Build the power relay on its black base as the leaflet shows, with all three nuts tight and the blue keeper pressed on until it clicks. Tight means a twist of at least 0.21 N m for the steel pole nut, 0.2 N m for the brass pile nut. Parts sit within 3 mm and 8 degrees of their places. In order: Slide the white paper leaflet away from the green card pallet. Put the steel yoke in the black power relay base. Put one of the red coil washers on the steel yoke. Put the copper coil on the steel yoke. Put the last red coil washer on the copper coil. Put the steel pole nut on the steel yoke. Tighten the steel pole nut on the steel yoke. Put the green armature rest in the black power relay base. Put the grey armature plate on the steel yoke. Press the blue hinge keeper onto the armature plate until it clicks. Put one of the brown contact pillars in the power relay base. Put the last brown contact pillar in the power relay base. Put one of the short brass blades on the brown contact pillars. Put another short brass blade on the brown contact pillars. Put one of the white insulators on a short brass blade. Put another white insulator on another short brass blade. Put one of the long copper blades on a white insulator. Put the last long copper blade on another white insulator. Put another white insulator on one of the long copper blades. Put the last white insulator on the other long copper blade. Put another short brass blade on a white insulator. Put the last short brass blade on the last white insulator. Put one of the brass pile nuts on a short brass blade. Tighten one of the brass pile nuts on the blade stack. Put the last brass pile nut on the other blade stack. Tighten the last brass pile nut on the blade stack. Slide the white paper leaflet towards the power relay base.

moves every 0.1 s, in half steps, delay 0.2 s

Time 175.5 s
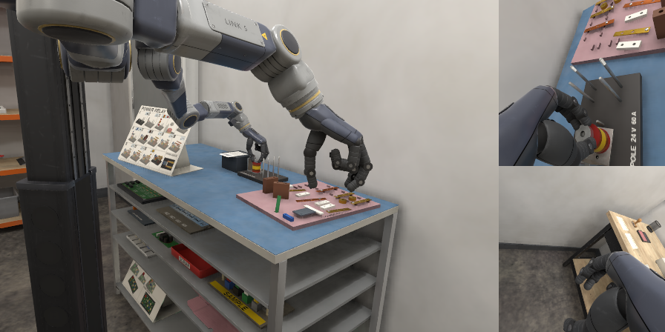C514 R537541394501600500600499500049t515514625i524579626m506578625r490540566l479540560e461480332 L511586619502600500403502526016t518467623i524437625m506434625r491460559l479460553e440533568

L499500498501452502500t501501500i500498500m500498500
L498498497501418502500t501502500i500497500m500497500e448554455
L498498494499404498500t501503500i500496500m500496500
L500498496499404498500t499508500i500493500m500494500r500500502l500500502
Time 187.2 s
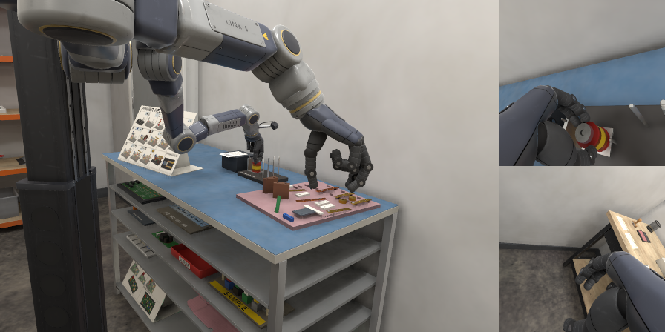C514 R538541394501600500600499500049t515514625i524579626m506578625r490540566l479540560e461480332 L512586619501600502474502403033t515477624i524429626m506428625r491459564l478461558e440552549

Lr500500501
hold
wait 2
L497498499500504500500t500497500i499506499m500505500e494494506
L496498498500508500500
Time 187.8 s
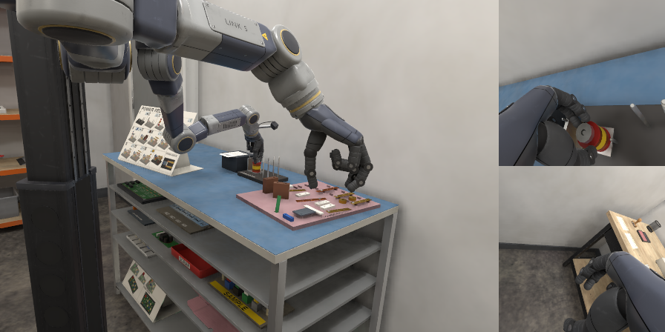C514 R537541394501600500600499500049t515514625i524579626m506578625r490540566l479540560e461480332 L511586619500600502473502404033t515477624i524429626m506429625r490459566l478461560e440552549

L496498498500516500500i500506500m500505500
L496500498499528498500t500497501i500499500m500499500
L496500498497556499500i500499500m500499500
L498500497498580501500t500497501
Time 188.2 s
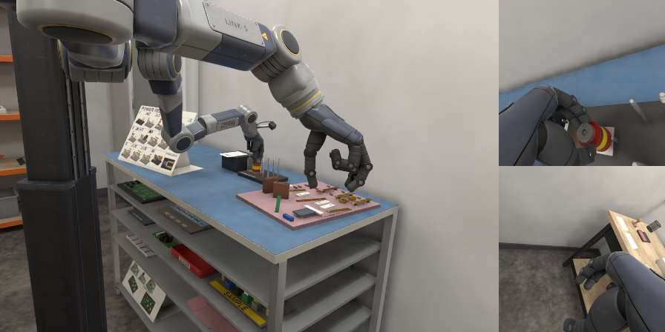C514 R537541394501600500600499500049t515514625i524579626m506578625r490540566l479540560e461480332 L511586619501600501456501410027t515474624i524432626m506431625r490459566l478461560e437552550

L497498499500590500500t500497499i499504499m500503499
L498500501499594498500t502484495i499510498m500509497r500500498l501500498
L498500501499594498500t503471488i498517495m499516494r500500497
L496498500499594498500t505463481i497522492m499520491l501500497
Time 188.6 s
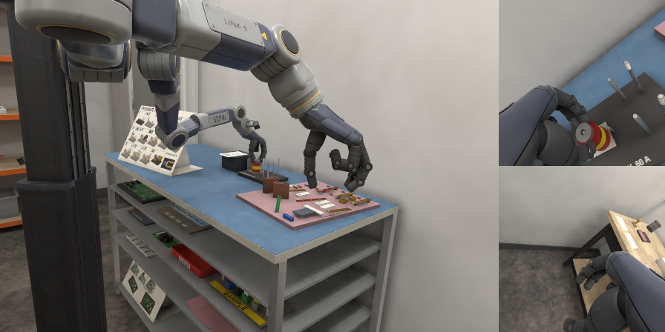C514 R537541394501600500600499500049t515514625i524579626m506578625r490540566l479540560e461480332 L511586619500600501413500450022t515469624i524433625m506432625r490459566l478461559e432547555

L496498498499594498500r500500497
L497498499499588498500t504464482i497522492m500519492r500500497l501500497
L498496497501554497500t502466483m500518492
L500496496502518499500t501468484i497521492m500517493r500500497l500499498
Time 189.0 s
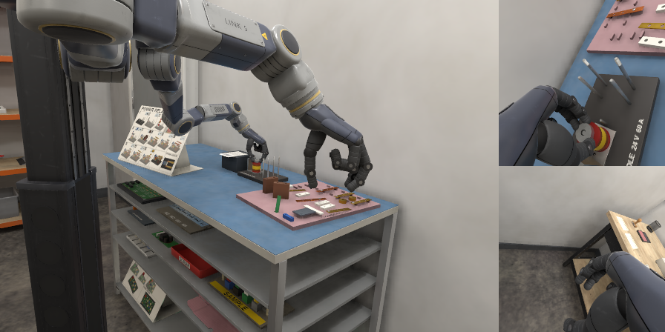C514 R537541394501600500600499500049t515514625i524579626m506578625r490540566l479540560e461480332 L511586620501600499402501518018t517467623i524434625m505435624r490460562l479461556e439535567

Lt500472488i496517495m501514495l500500498
Lt499477491i497514496m501511496r500499497l500500498
Lt499484494i498510497m501508497l500500499
L500498496500494500500t500494499i500503499m500504499r500500501
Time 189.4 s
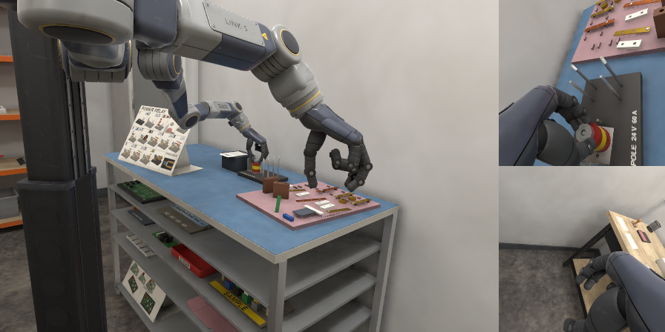C514 R537541394501600499600499500049t515514625i524579626m506578625r490540566l479540560e461480332 L511586620502600499403502526018t517467623i524435626m505434625r490460559l479460553e441533568

L500498496500484500500t501500500i500499500m499500500l500500501e481512493
L498500497501450502500t501501500i500497500m499498500
L497500495501416502500t501501499i500495500m499497499
L497498495500404500500t501503500i500495500m500496500
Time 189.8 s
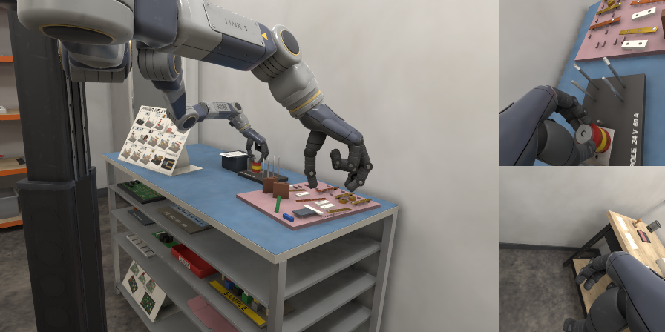C514 R537541394501600499600499500049t515514625i524579626m506578625r490540566l479540560e461480332 L511586620501600500400501508022t516470624i525434626m504433625r490460560l478460554e436537566

L499498498502404499500t500507500i500495500m501494500r500500502l500500502
L500498500502406499500t499507501i499498500m501494501r500501503l501501503
L502498499502406499500m502495500
L502498499501404502500t499502500m502498500r500500502l501501502e533518477
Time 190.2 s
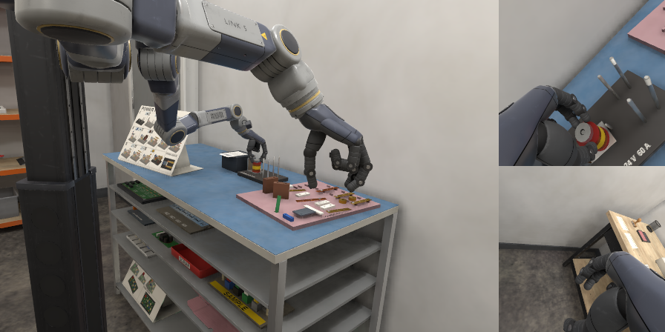C514 R537541394501600500600499499049t515514625i524579626m506578625r490540566l479540560e461480332 L511586619501600500420501440033t516476624i525429625m505427625r490460562l478461555e431549554

L500498500501404502500m501503500r500500502l500500502
L498496501503434501500t499500500r500500502
L498496501503474501500r500500502
Ll500500501
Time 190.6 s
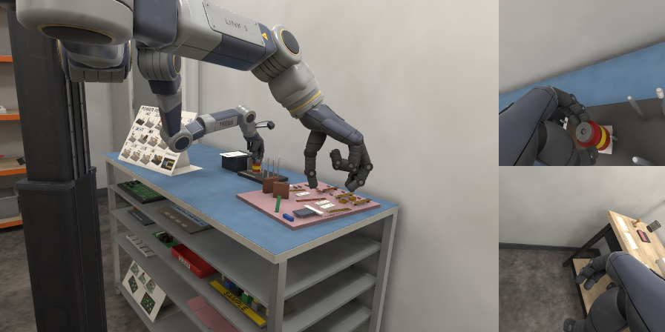C514 R538541394500600500600500500049t515514625i524579626m506578625r490540566l479540560e461480332 L511586619501600501474502404034t515478624i524429625m506428625r490460565l479461558e438551550

Lm500501500l500500501
hold
L497500499r500500501
Lt500495500i500505500m500505500
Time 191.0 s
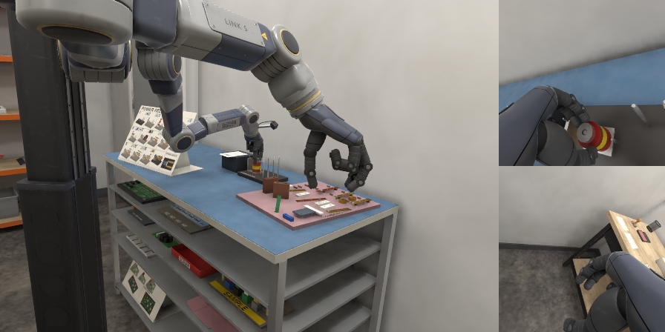C514 R537541394501600500600499500049t515514625i524579626m506578625r490540566l479540560e461480332 L511586619501600502474502403034t515478624i524429625m507429625r490460565l479461559e439551550

L497502499500504500500
L497502499500512500500t500495500i500505500m500505500
L497500499500520500500t500496500i500500499m500499500
L496498498498536501500t500498499i500502499m500502499
L498498497498564501500t501486496i499508498m500507497r500499498l500499499e467492512
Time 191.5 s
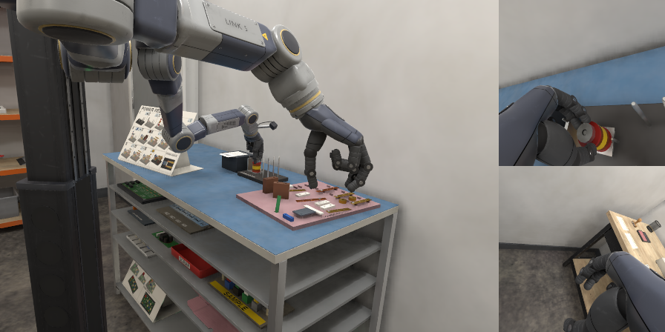C514 R537541394501600500600499500049t515514625i524579626m506578625r490540566l479540560e461480332 L511586619500600502468502405025t515473624i524433626m506433625r490460566l479461559e437551550

L499498498499584498500t503473490i498516496m499515495r500500497l501500497
L496498500499592498500t504463482i497522493m499520491l501499497
L496498500499594498500r500500497
L496498500500592500500t503465482i497520493m499521491r500500497l501499498
